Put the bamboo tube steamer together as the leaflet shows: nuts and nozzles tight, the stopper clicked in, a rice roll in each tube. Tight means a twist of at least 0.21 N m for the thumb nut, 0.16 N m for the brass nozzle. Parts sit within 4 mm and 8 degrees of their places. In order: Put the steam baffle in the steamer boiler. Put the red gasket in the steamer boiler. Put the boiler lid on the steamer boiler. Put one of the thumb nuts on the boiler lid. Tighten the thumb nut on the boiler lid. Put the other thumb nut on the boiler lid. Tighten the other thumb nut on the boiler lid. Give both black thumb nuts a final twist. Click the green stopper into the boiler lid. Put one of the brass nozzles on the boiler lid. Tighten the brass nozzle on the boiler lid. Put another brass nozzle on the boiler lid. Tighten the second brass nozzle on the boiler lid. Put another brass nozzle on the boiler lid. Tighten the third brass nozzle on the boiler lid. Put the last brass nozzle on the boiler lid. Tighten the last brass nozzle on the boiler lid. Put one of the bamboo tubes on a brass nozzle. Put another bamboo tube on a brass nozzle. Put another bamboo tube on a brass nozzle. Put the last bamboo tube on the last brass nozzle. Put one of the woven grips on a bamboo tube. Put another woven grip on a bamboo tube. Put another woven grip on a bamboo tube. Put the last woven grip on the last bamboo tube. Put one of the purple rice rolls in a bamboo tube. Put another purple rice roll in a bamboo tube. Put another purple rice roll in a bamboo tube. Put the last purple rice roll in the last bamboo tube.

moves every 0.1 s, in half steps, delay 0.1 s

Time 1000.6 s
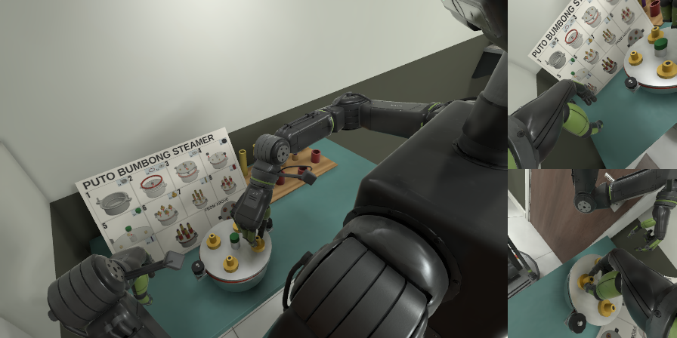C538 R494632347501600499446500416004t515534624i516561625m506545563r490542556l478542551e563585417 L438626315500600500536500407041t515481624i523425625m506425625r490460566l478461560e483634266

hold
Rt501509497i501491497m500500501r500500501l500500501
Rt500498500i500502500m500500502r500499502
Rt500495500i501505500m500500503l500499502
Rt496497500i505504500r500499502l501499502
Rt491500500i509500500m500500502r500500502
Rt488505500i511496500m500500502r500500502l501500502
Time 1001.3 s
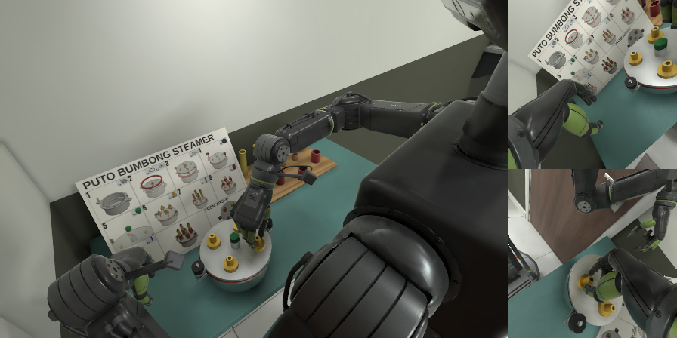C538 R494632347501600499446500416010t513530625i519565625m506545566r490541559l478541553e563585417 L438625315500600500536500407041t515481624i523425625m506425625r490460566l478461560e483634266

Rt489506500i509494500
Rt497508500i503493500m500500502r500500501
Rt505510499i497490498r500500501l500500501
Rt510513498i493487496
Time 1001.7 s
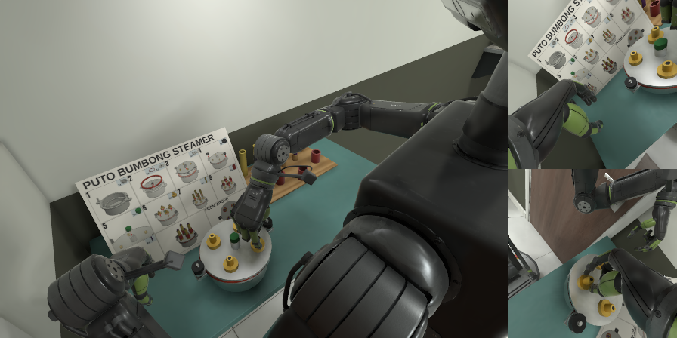C538 R494632347501600499446500416000t502537625i528558626m506545568r490541560l479541555e563585417 L438626315500600500536500407041t515481624i523425625m506425625r490460566l478461560e483634266

Rt511507499i495491497r500500501
R504498500i496493497
Rt511507498m500500501
Ri496492497l500500501
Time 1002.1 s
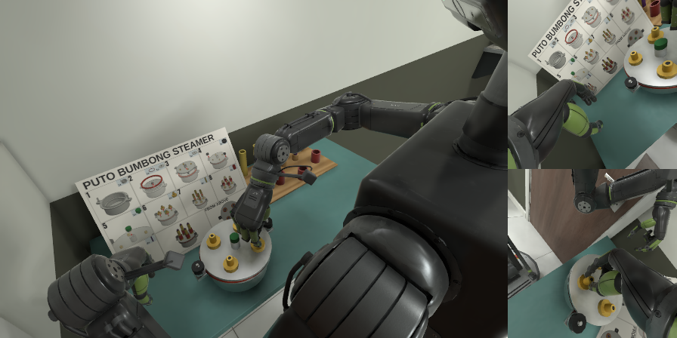C538 R494632347501600499446500416000t505539625i525557625m506545568r490541561l479541555e563585417 L438626315500600500536500407041t515481624i523425625m506425625r490460566l478461560e483634266

Rt511508497i495492496
Rt512509497i495491496
Ri495490496
Rt512512496r500500501
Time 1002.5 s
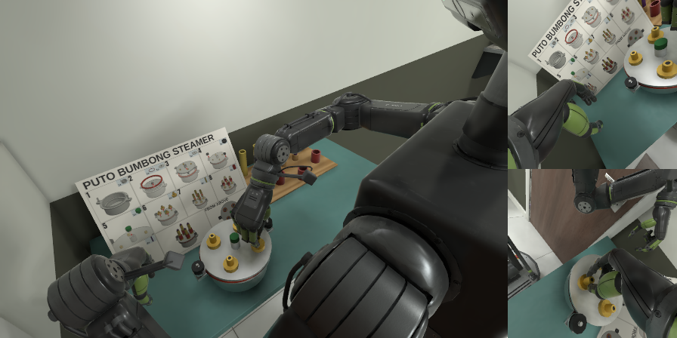C538 R494632347501600499446500416001t508536624i520559625m506545569r490541562l478541556e563585417 L438626315500600500536500407041t515481624i523425625m506425625r490460566l478461560e483634266

hold
Rt506499500i498501500
Rt504497500i499504500
Rt503495500i499505500
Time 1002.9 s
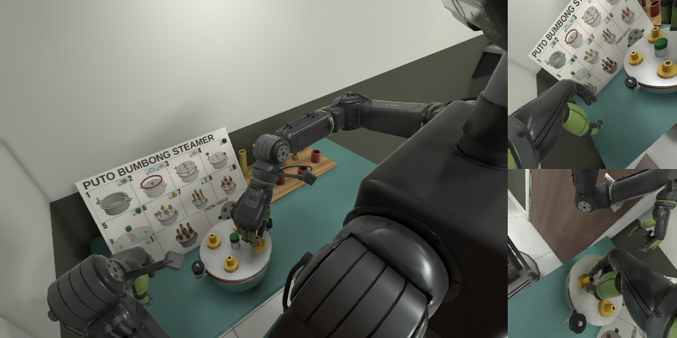C538 R494632347501600499446500416005t514533625i515562626m506545569r490541562l478541556e563585417 L438626315500600500536500407041t515481624i523425625m506425625r490460566l478461560e483634266

Rt499497500i502504500
Rt493499500i507501500
Rt487503500i511497500
Rt487506500i511494500
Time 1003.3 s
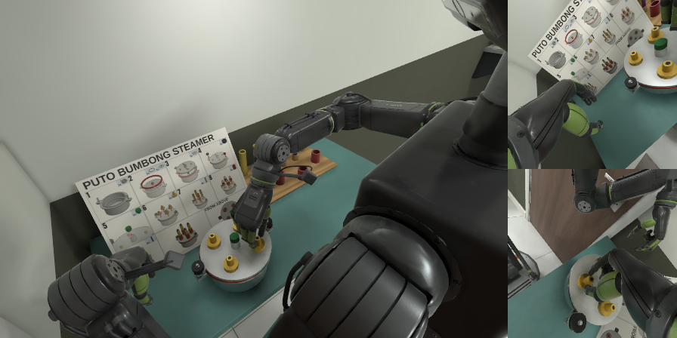C538 R494632347501600499446500416010t512530625i520565626m506545569r490541562l478541556e563585417 L438625315500600500536500407041t515481624i523425625m506425625r490460566l478461560e483634266

Rt493508500i506493500
Rt502510499i500491498
Rt509512498i495488497
Rt510512498i494488496
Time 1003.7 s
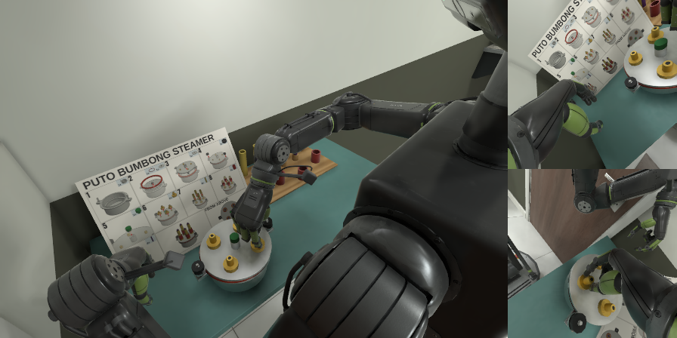C538 R494632347501600499446500416000t504539625i527556625m506545569r490541562l478541556e563585417 L438626315500600500536500407041t515481624i523425625m506425625r490460566l478461560e483634266

Rt510505499i496493498
Rt510505499i496493497
Rt511506498i496493497
Ri495493497
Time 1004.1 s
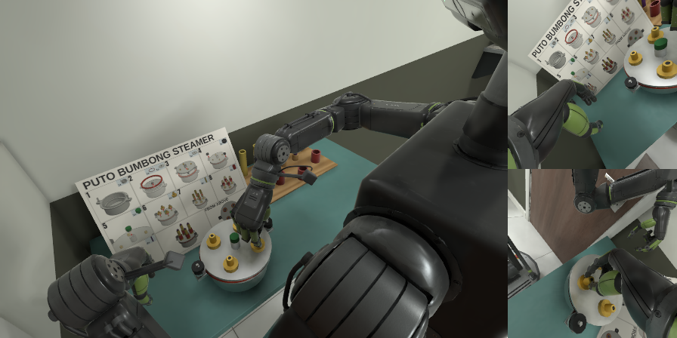C538 R494632347501600499446500416000t507539624i524556625m506545569r490541562l478541556e563585417 L438626315500600500536500407041t515481624i523425625m506425625r490460566l478461560e483634266

Rt510508497
Rt510509497i496491496
Rt510510496i497490496
hold
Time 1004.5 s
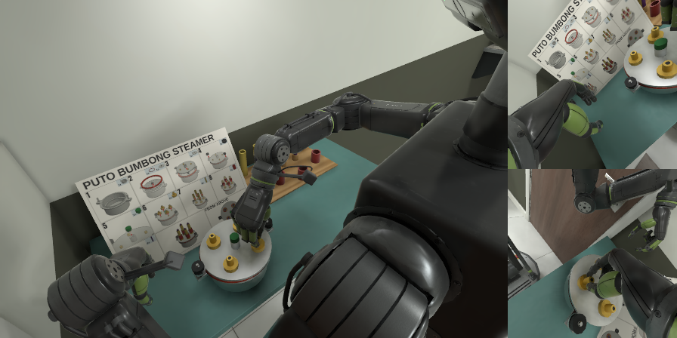C538 R494632347501600499446500416000t511537624i519559626m506545569r490541562l478541556e563585417 L438626315500600500536500407041t515481624i523425625m506425625r490460566l478461560e483634266

Rt508511496i499489496
Rt503496500i498503500
Rt502493500i498506500
Rt500493500i499505500
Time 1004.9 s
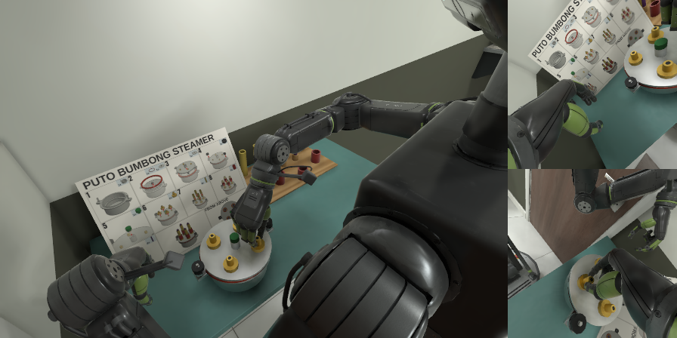C538 R494632347501600499446500416004t516535624i516562626m506545569r490541562l478541556e563585417 L438626315500600500536500407041t515481624i523425625m506425625r490460566l478461560e483634266

Rt495496500i505503500
Rt489501500i510499500
Rt487506500i512495500
Rt491508500i509493500
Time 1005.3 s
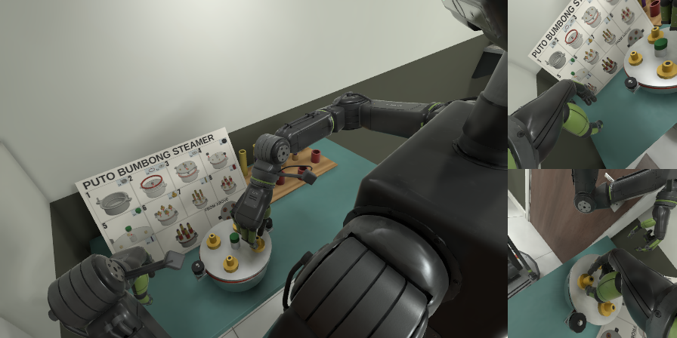C538 R494632347501600499446500416010t508530624i523565626m506545569r490541562l478541556e563585417 L438625315500600500536500407041t515481624i523425625m506425625r490460566l478461560e483634266

Rt498509500i502492499
Rt506511499i496489497
Rt510512498i494487496
Rt510506500i495492498
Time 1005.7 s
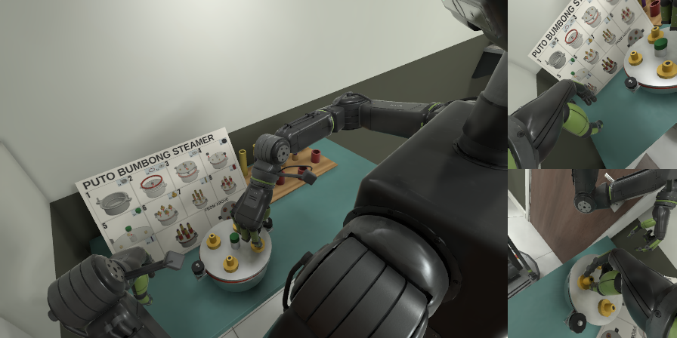C538 R494632347501600499446500416000t505541624i526556625m506545569r490541562l478541556e563585417 L438626315500600500536500407041t515481624i523425625m506425625r490460566l478461560e483634266

Rt509505499
Rt510505499i496493497
Rt510506498i496493497
R502500502t510507497i495492496
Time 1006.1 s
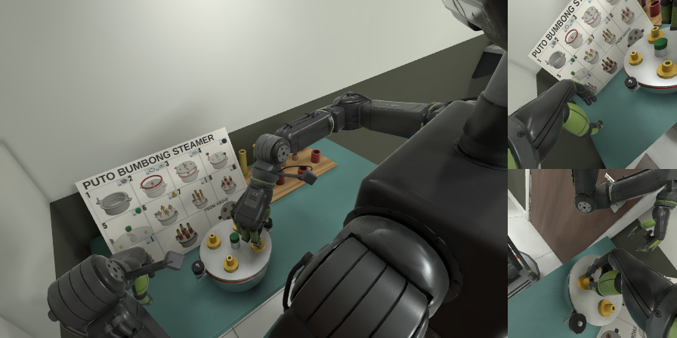C538 R494632347501600499446500416000t507539625i524557626m506545569r490541562l478541556e563585417 L438626315500600500536500407041t515481624i523425625m506425625r490460566l478461560e483634266

Rt510508497
Rt510509496i496490496
Rt509510496
Rt508511496
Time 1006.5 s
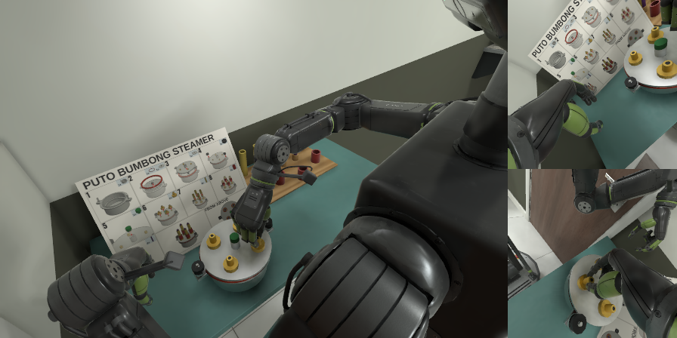C538 R494632347501600499446500416001t512537624i518560626m506545569r490541562l478541556e563585417 L438626315500600500536500407041t515481624i523425625m506425625r490460566l478461560e483634266

Rt503497500i498502500
Rt502494500i498505500
Rt501493500i498506500
Rt497495501i502503500
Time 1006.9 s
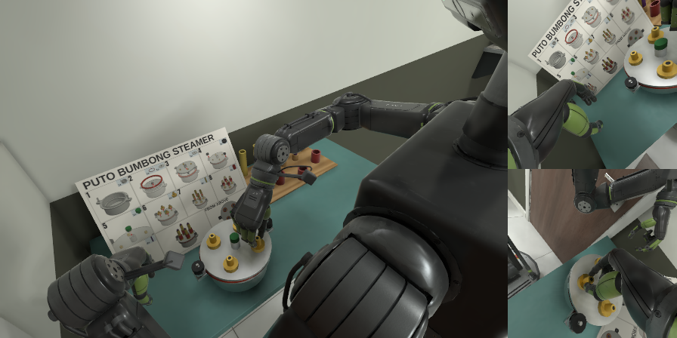C538 R494632347501600499446500416007t516533624i515563626m506545569r490541562l478541556e563585417 L438625315500600500536500407041t515481624i523425625m506425625r490460566l478461560e483634266

Rt491499500i508500500
Rt487504500i512496500
Rt488507500i511494500
Rt495508500i505493499
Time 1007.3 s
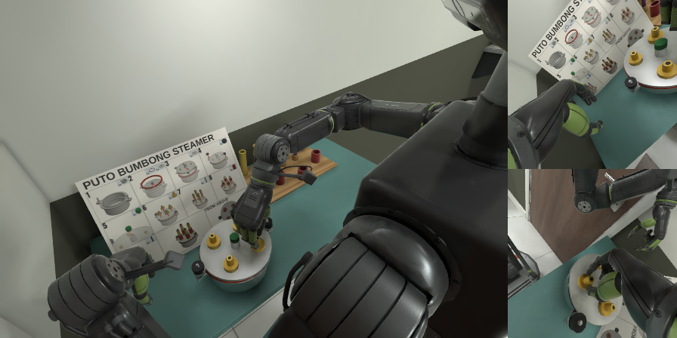C538 R494632348501600499446500416008t505531625i525563626m506545569r490541562l478541556e563585417 L438626315500600500536500407041t515481624i523425625m506425625r490460566l478461560e483634266

Rt504510499i499491498
Rt510512499i495488497
Rt512508499i495491497
hold
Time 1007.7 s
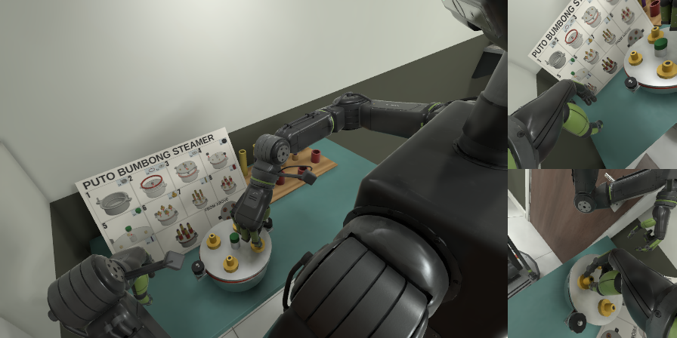C538 R494632347501600499446500416000t506540625i526556625m506545569r490541562l478541556e563585417 L438626315500600500536500407041t515481624i523425625m506425625r490460566l478461560e483634266

Ri495493497
Rt509506498
Rt509507497i495491496
Rt510508496i496491496
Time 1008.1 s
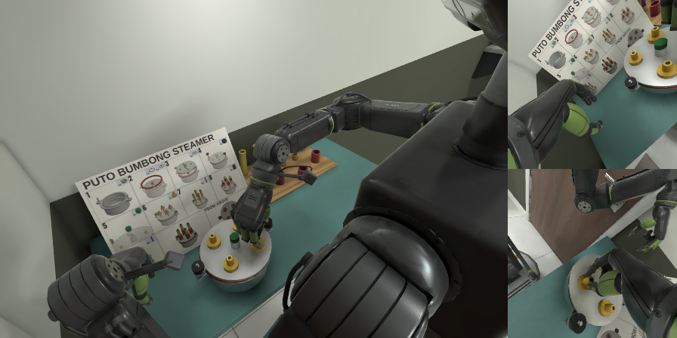C538 R494632347501600499446500416000t508538625i523558625m506545569r490541562l478541556e563585417 L438625315500600500536500407041t515481624i523425625m506425625r490460566l478461560e483634266

Ri496490496
Rt510510496i497489496
Ri498489496
Rt503498500i497501500
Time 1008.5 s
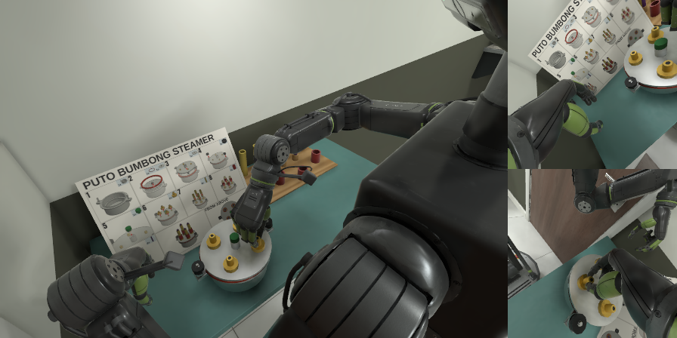C538 R494632347501600499446500416001t513536624i518560625m506545569r490541562l478541556e563585417 L438626315500600500536500407041t515481624i523425625m506425625r490460566l478461560e483634266

Rt502495500i498504500
Rt502493500i499505500
Rt499495501i501504500
Rt494498501i506501500
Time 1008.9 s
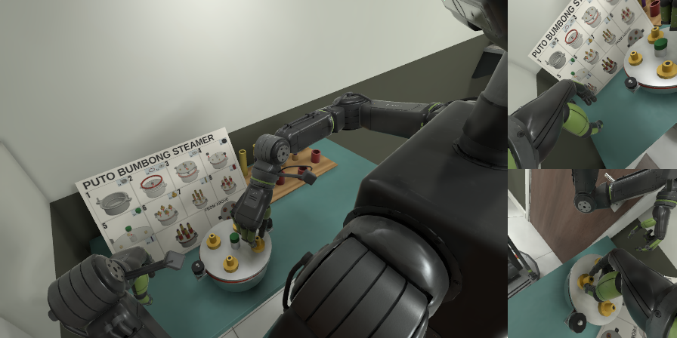C538 R494632348501600499446500416009t516531624i515564626m506545569r490541562l478541556e563585417 L438625315500600500536500407041t515481624i523425625m506425625r490460566l478461560e483634266

Rt488503500i510498500
Rt487506500i512494500
Rt492507500i508493500
Rt500509500i501491499
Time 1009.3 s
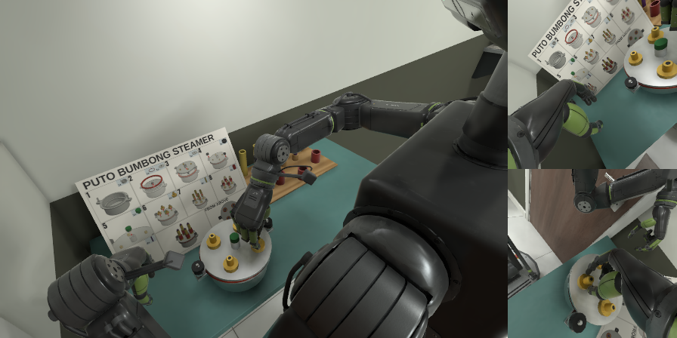C538 R494632348501600499446500416005t503533625i527562626m506545569r490541562l478541556e563585417 L438626315500600500536500407041t515481624i523425625m506425625r490460566l478461560e483634266

Rt507512498i495489497
Rt510512498i493488496
Rt510507499i495492497
R502498500t510504499
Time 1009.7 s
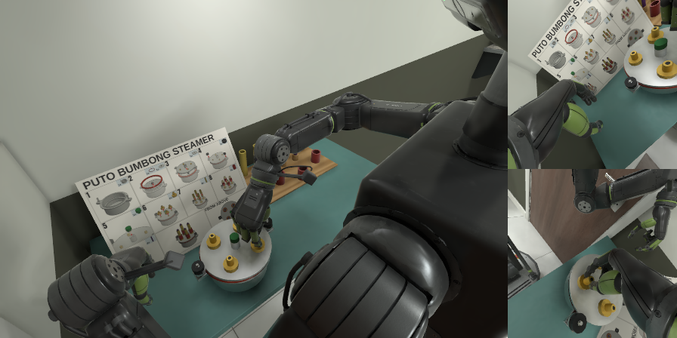C538 R495632347501600499446500416000t505541624i525556625m506545569r490541562l478541556e563585417 L438626315500600500536500407041t515481624i523425625m506425625r490460566l478461560e483634266

Ri496493497
Rt511506498
Rt510507497i495492496
Rt510508497i496491496
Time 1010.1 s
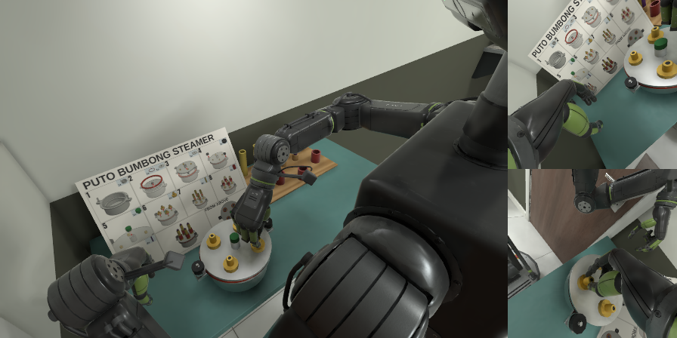C538 R494632347501600499446500416000t508539624i522558626m506545569r490541562l478541556e563585417 L438626315500600500536500407041t515481624i523425625m506425625r490460566l478461560e483634266

Rt510509496i496490496
hold
Rt508511496
Rt503496500i498502500
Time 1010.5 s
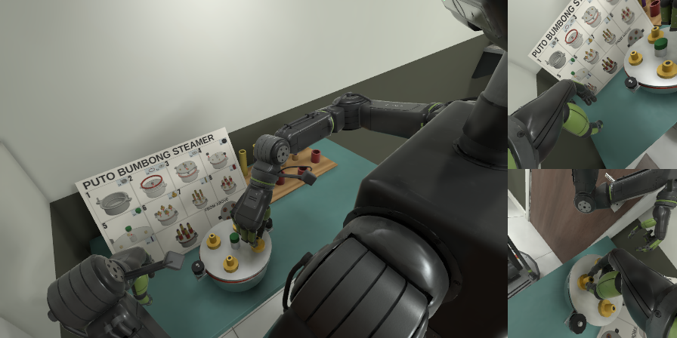C538 R494632347501600499446500416001t514536624i517560625m506545569r490541562l478541556e563585417 L438626315500600500536500407041t515481624i523425625m506425625r490460566l478461560e483634266

Rt502493500i498505500
Rt501493500i499505500
Rt495496501i503503500
Rt490500500i509500500
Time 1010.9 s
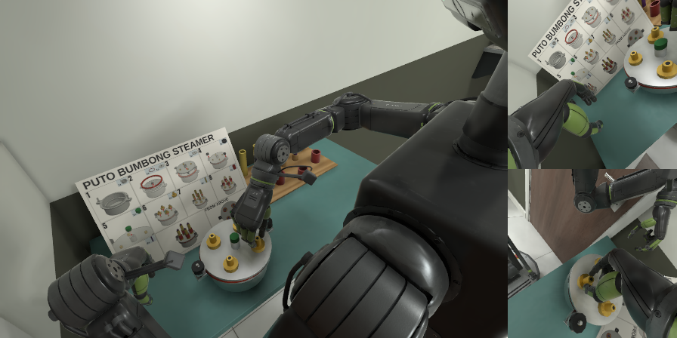C538 R494632348501600499446500416010t516530624i515565625m506545569r490541562l478541556e563585417 L438625315500600500536500407041t515481624i523425625m506425625r490460566l478461560e483634266

Rt486505500i512496500
Rt489507500i511494500
Rt497508500i504492499
Rt505511499i497490498
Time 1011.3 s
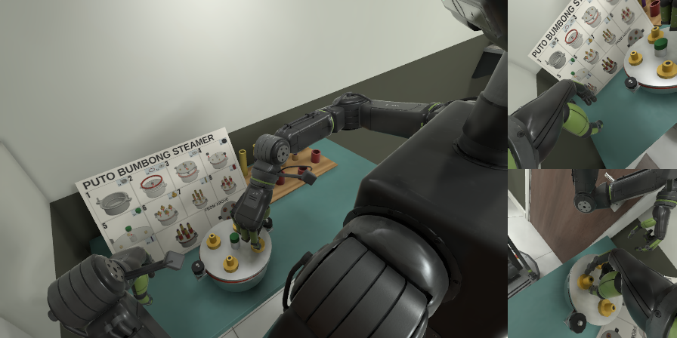C538 R494632347501600499446500416004t502534625i529561626m506545569r490541562l478541556e563585417 L438626315500600500536500407041t515481624i523425625m506425625r490460566l478461560e483634266

Rt510513498i493487496
Rt511507499i495491497
Ri496493498
Rt510505499
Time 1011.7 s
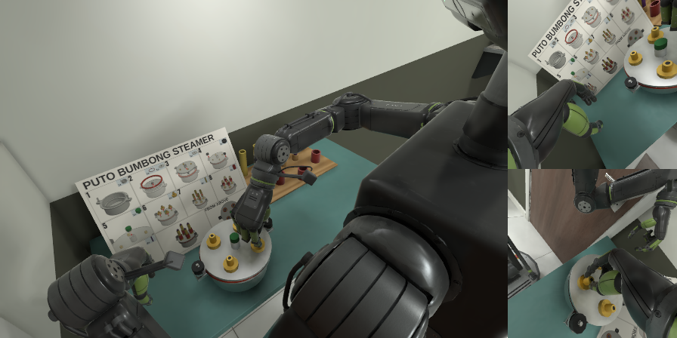C538 R494632347501600499446500416000t506541624i525556625m506545569r490541562l478541556e563585417 L438625315500600500536500407041t515481624i523425625m506425625r490460566l478461560e483634266

Rt510506498i496492497
Rt510507497i495492496
Rt510508497i495491496
Rt510509497i495490496
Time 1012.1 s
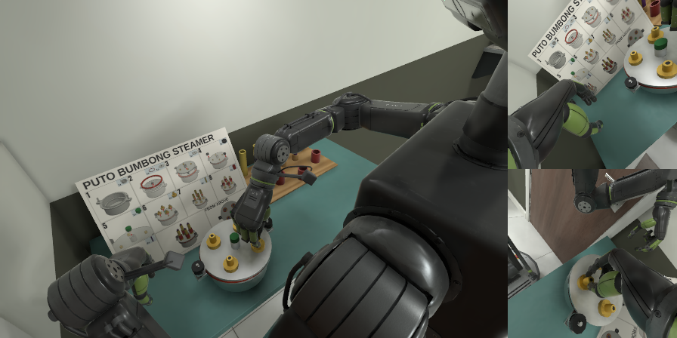C538 R494632347501600499446500416000t509538624i521558626m506545569r490541562l478541556e563585417 L438626315500600500536500407041t515481624i523425625m506425625r490460566l478461560e483634266

Rt509510496
Rt509511496
Rt503497500i498502500
Rt502495500i499504500
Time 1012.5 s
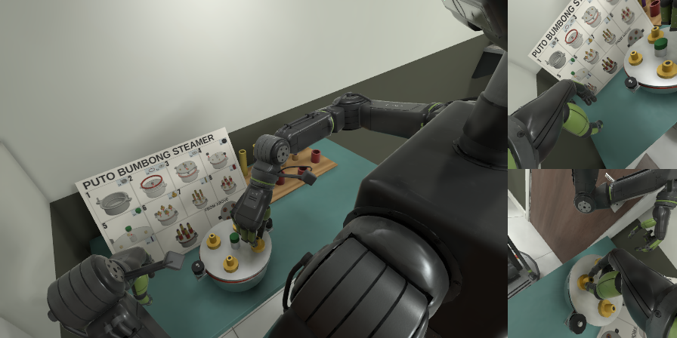C538 R494632347501600499446500416001t515536624i516560626m506545569r490541562l478541556e563585417 L438626315500600500536500407041t515481624i523425625m506425625r490460566l478461560e483634266

Rt501493500i499506500
Rt498495500i502504500
Rt493498500i507501500
Rt488503500i511497500
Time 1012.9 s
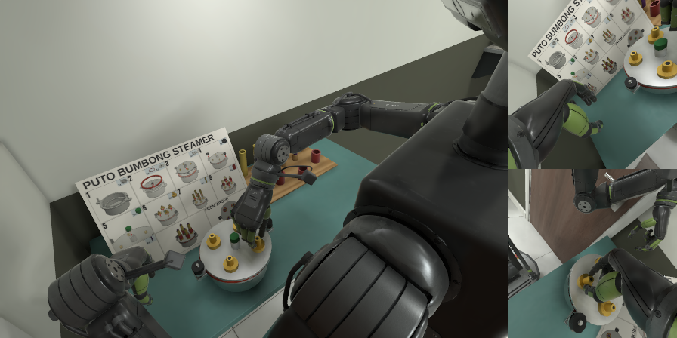C538 R494632348501600499446500416011t515530624i516566626m506545569r490541562l478541556e563585417 L438625315500600500536500407041t515481624i523425625m506425625r490460566l478461560e483634266

Rt487507500i511494500
Rt493508500i506493499
Rt502510499i500491498
R504500500t509512499i495488497
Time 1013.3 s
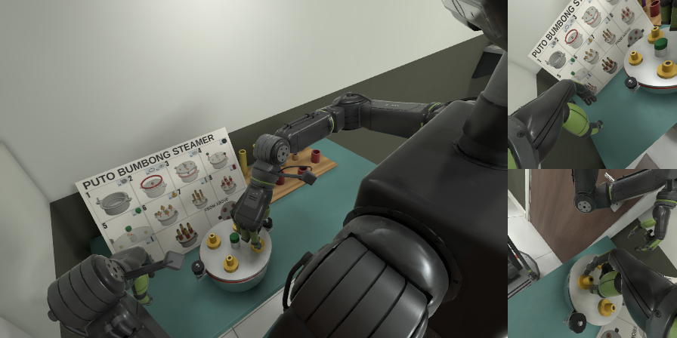C538 R494632347501600499446500416001t502536625i528559625m506545569r490541562l478541556e563585417 L438626315500600500536500407041t515481624i523425625m506425625r490460566l478461560e483634266

Rt510512498i494488496
Rt510505500i496493498
Rt510505499i496493497
Ri496493497
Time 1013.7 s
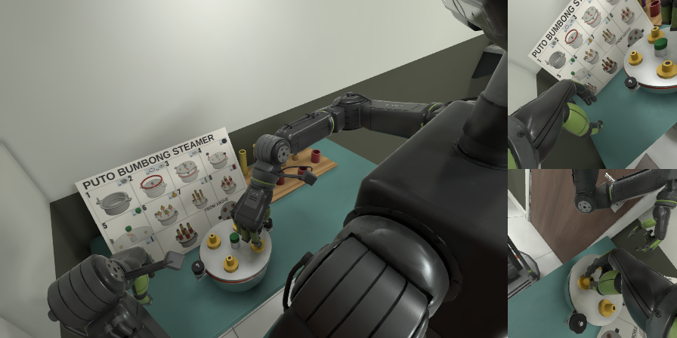C538 R495632347501600499446500416000t506541624i525556625m506545569r490541562l478541556e563585417 L438625315500600500536500407041t515481624i523425625m506425625r490460566l478461560e483634266

Rt510506498i495492497
Rt511507497
Ri496491496
Rt511509496i497490496
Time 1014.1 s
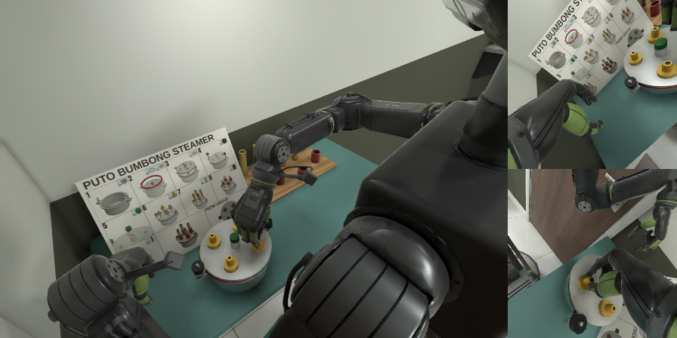C538 R495632347501600499446500416000t509538624i521558626m506545569r490541562l478541556e563585417 L438625315500600500536500407041t515481624i523425625m506425625r490460566l478461560e483634266

Ri497489496
R502498502t508511496i499489496
Rt503496500i498503500
Rt502493500i499506500
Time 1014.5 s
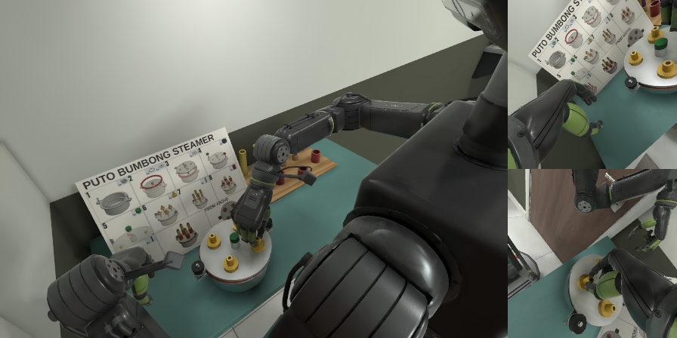C538 R494633347501600499446500416001t515536624i516560626m506545569r490541562l478541556e563585417 L438626315500600500536500407041t515481624i523425625m506425625r490460566l478461560e483634266

Rt500493501
Rt494496501i504503500
Rt489501500i510499500
Rt487506500i513495500
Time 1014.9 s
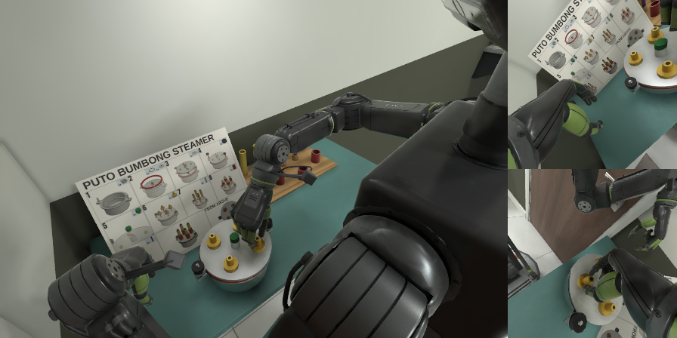C538 R494633348501600499446500416011t513529625i518566626m506545569r490541562l478541556e563585417 L438625315500600500536500407041t515481624i523425625m506425625r490460566l478461560e483634266

Rt491507500i509493500
Rt498509500i502492499
Rt506511499i496489498
Rt510512498i494487496
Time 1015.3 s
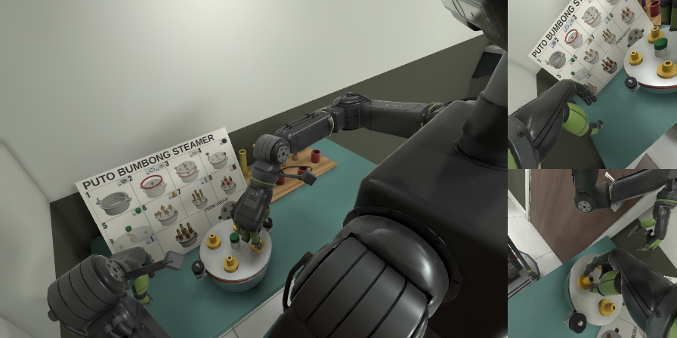C538 R494633347501600499446500416000t503538625i528558625m506545569r490541562l478541556e563585417 L438626315500600500536500407041t515481624i523425625m506425625r490460566l478461560e483634266

Rt511507499i495492498
Ri496493497
Rt510505499i496493497
Rt510506497i496492496
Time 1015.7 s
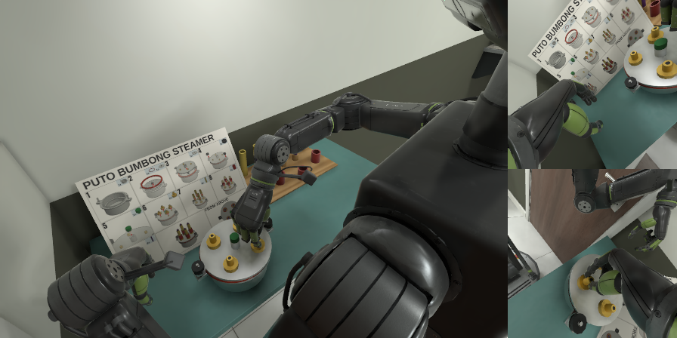C538 R494633347501600499446500416000t507540625i525556626m506545569r490541562l478541556e563585417 L438626315500600500536500407041t515481624i523425625m506425625r490460566l478461560e483634266

Rt510507497i495492496
Rt510508497i495491496
Rt510509496i496490496
Ri497489496
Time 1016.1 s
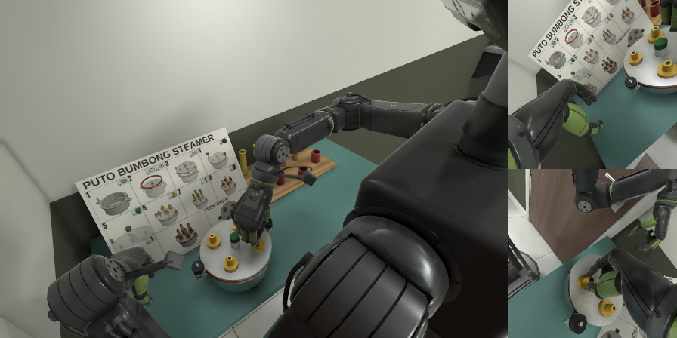C538 R494633347501600499446500416000t511537624i519559625m506545569r490541562l478541556e563585417 L438626315500600500536500407041t515481624i523425625m506425625r490460566l478461560e483634266

Rt508511496
Rt503497500i498502500
Rt501494500i499505500
Rt500494500i499505500
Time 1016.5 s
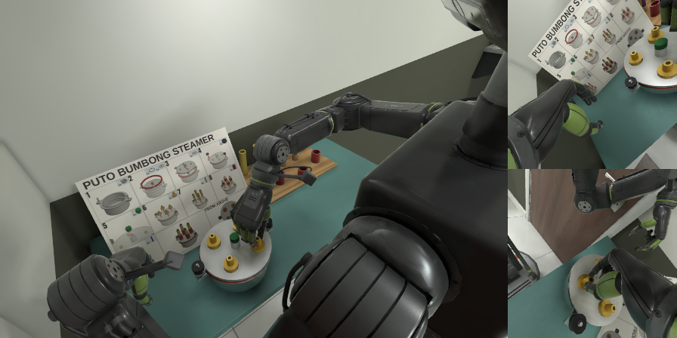C538 R494633347501600499446500416004t516535624i515562626m506545569r490541562l478541556e563585417 L438626315500600500536500407041t515481624i523425625m506425625r490460566l478461560e483634266

Rt497496500i503503500
Rt491499500i508500500
Rt487504500i512496500
Rt488506500i511494500
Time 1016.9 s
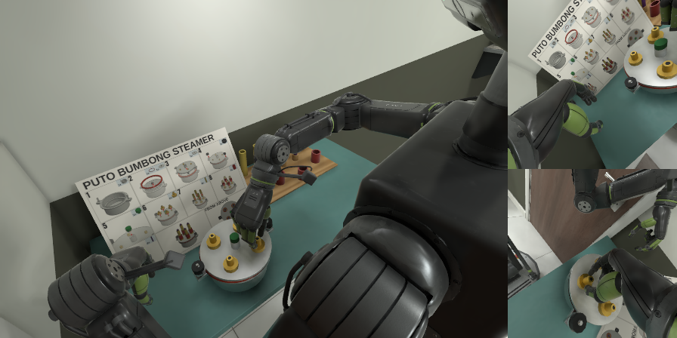C538 R494633348501600499446500416010t510530624i521565626m506545569r490541562l478541556e563585417 L438625315500600500536500407041t515481624i523425625m506425625r490460566l478461560e483634266

Rt495508500i505493499
Rt503510499i498491498
Rt509512499i494488497
Rt512508500i495491498
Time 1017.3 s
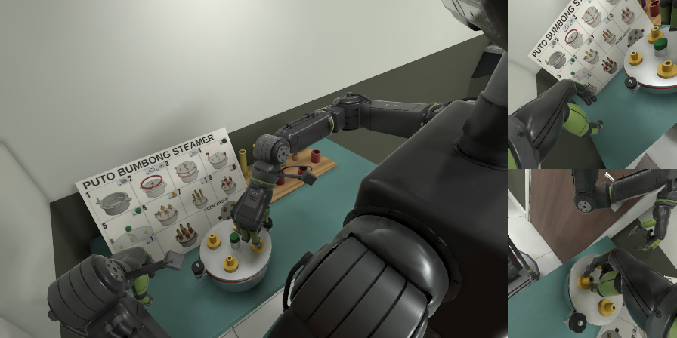C538 R494633347501600499446500416000t504539624i527556625m506545569r490541562l478541556e563585417 L438626315500600500536500407041t515481624i523425625m506425625r490460566l478461560e483634266

hold
Rt510506499i496493497
Rt510506498
Rt510507497i495492496
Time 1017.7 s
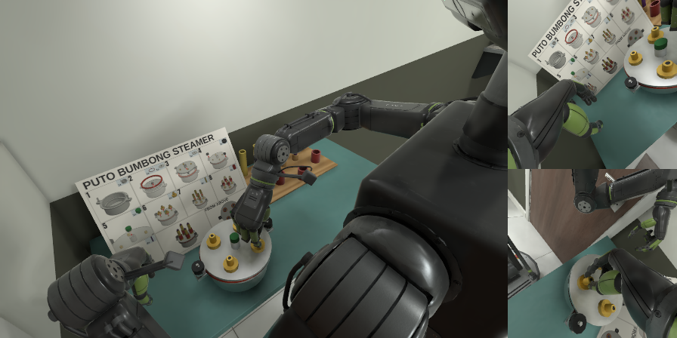C538 R494632347501600499446500416000t507539625i524557626m506545569r490541562l478541556e563585417 L438626315500600500536500407041t515481624i523425625m506425625r490460566l478461560e483634266

Rt510508497i495491496
Rt510509496
Rt510510496i497490496
Ri498489496
